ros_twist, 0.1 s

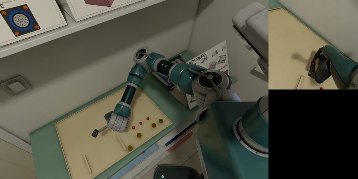R 452 -247 909, 0 0 -100, 54 -84 0, 4, tips 18 33 106, 19 59 107, 7 44 65, -10 42 57, -22 41 52. Base. Camera 259 112 1649, 8 -65 -76, -100 -4 -7

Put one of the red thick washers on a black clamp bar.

twist: {linear: {x: -0.056, y: -0.174, z: 0.017}, angular: {x: 0.05, y: -0.03, z: -0.10}}
gripper: {position: 0.000}
thumb: {thumb_x: 0.000, thumb_y: 0.000, thumb_z: 0.000}
index: {index_x: 0.000, index_y: 0.000, index_z: 0.000}
middle: {middle_x: 0.000, middle_y: 0.000, middle_z: 0.000}
ring: {ring_x: 0.000, ring_y: 0.000, ring_z: 0.000}
little: {little_x: 0.000, little_y: 0.000, little_z: 0.000}
cmd_vel: {linear: {x: 0.000, y: 0.000}, angular: {z: 0.00}}
